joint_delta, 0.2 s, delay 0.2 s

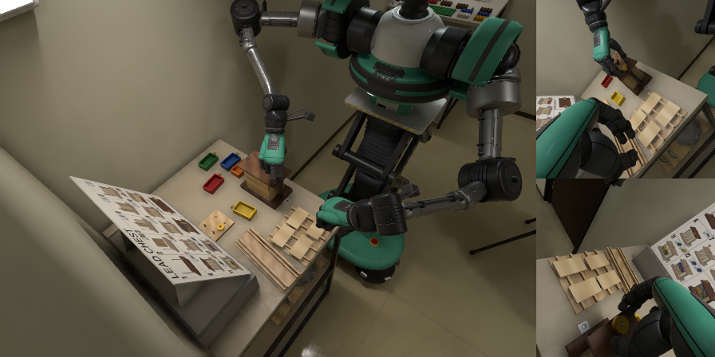R joints 108 61 -124 125 -127 39 -130, 433 -136 943, 1 0 -100, 84 53 1, 35, tips 15 22 125, 24 72 126, 6 72 125, -10 40 66, -21 39 60. L joints 59 30 -36 78 85 -96 -69, 527 135 1019, 9 -1 -100, 21 98 0, 13, tips 15 -33 124, 24 -61 125, 7 -61 125, -10 -40 66, -21 -39 60. Torso joints 314. Base. Camera 862 297 1672, -41 -48 -78, -67 74 -9

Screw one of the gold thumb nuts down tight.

R497501499500495499502499t500501500i500498500m500499500r500500499l500500500 Lt500500500i501499500m500500500r500500500l500500500 B500500500
